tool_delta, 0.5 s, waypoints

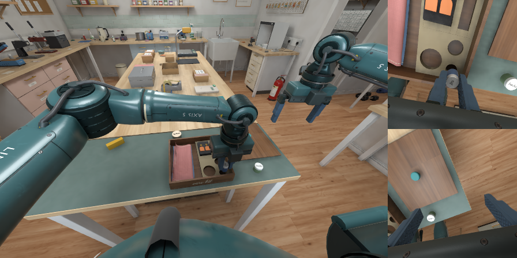R 335 273 369, 1 100 0, 100 -1 -3, 110. L 102 378 255, 0 100 -1, 99 0 15, 20. Base. Camera 438, 0 66 75, 100 0 0

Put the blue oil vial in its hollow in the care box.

R500500500 L500498504500500500480 B500500500
